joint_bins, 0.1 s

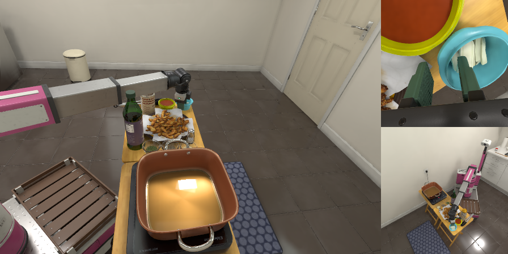R joints 17 88 205 205 8 -78 51, 885 -257 48, 20 8 -98, 91 35 21, 36. Camera 90 -828 654, 67 42 -61, 58 -81 8

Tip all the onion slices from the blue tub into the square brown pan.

128 128 128 128 128 128 128 99
